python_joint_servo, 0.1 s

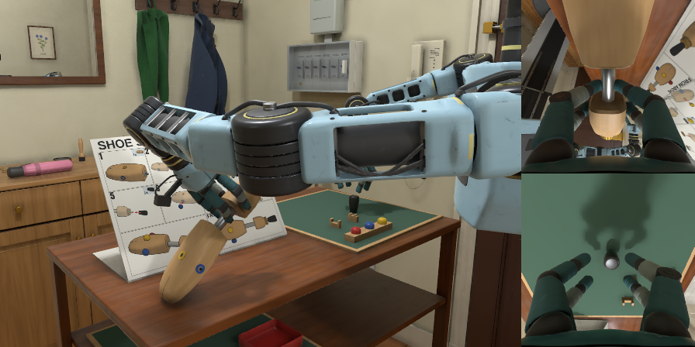R joints 12 105 -27 109 -80 73 38, 359 -473 88, 0 0 -100, -90 44 0, 45, tips 19 -31 131, 19 30 131, -19 31 131, -19 -31 131. L joints 82 21 -80 55 -59 95 4, 501 51 147, -40 -51 -76, 83 -55 -6, 11, tips 19 14 130, 19 -14 131, -19 -32 131, -19 31 131. Torso joints 723. Base. Camera 146 790 387, 36 -91 -21, -93 -37 0
right.servo_j([0.208, 1.830, -0.470, 1.896, -1.403, 1.266, 0.668])
right.gripper.move(0.045)
right.move_thumb(0.019, -0.031, 0.131)
right.move_index(0.019, 0.030, 0.131)
right.move_middle(-0.019, 0.031, 0.131)
right.move_ring(-0.019, -0.031, 0.131)
left.servo_j([1.437, 0.367, -1.393, 0.962, -1.038, 1.656, 0.063])
left.gripper.move(0.011)
left.move_thumb(0.019, 0.014, 0.130)
left.move_index(0.019, -0.014, 0.131)
left.move_middle(-0.019, -0.032, 0.131)
left.move_ring(-0.019, 0.031, 0.131)
torso.move(0.723)
base.move(0.000, 0.000, 0.000)

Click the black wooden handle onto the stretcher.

right.servo_j([0.206, 1.831, -0.482, 1.903, -1.408, 1.250, 0.673])
right.gripper.move(0.043)
right.move_thumb(0.019, -0.028, 0.131)
right.move_index(0.019, 0.028, 0.131)
right.move_middle(-0.019, 0.028, 0.131)
right.move_ring(-0.019, -0.028, 0.131)
left.servo_j([1.436, 0.368, -1.391, 0.961, -1.034, 1.658, 0.061])
left.gripper.move(0.000)
left.move_thumb(0.019, -0.004, 0.123)
left.move_index(0.018, 0.013, 0.116)
left.move_middle(-0.020, 0.000, 0.120)
left.move_ring(-0.020, -0.002, 0.118)
